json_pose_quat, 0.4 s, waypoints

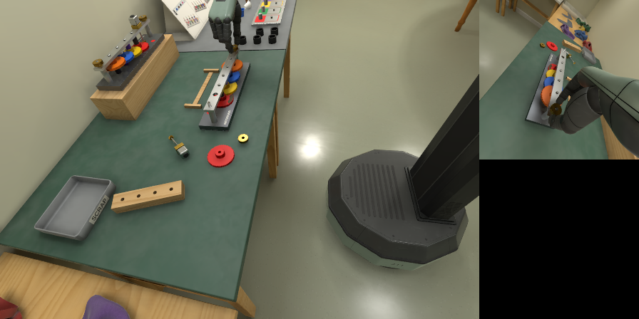R 690 -107 918, -1 0 -100, 22 97 0, 16, tips 20 32 149, 20 81 150, 8 53 83, -13 48 76. Base. Camera 450 665 1310, 24 -58 -78, -97 -20 -15
{"arm": {"position": [0.690, -0.107, 0.918], "rotation": [0.004, -0.113, -0.994, 0.002], "gripper": 0.016, "thumb": [0.020, 0.032, 0.149], "index": [0.020, 0.081, 0.150], "middle": [0.008, 0.053, 0.083], "ring": [-0.013, 0.048, 0.076]}, "base": [0.000, 0.000, 0.000]}

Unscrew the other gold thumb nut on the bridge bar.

{"arm": {"position": [0.690, -0.106, 0.916], "rotation": [0.003, -0.399, -0.917, 0.003], "gripper": 0.015, "index": [0.020, 0.080, 0.150], "middle": [0.007, 0.053, 0.088], "ring": [-0.013, 0.049, 0.080]}}
